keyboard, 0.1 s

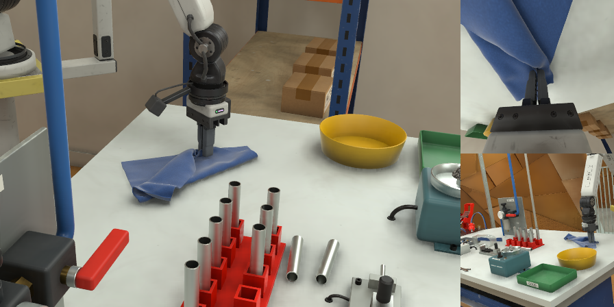R -24 458 970, 0 100 0, -62 0 78, 2. Camera 1374, 2 43 90, 100 -4 0

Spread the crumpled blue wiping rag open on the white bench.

> d4 r9 s4 z3
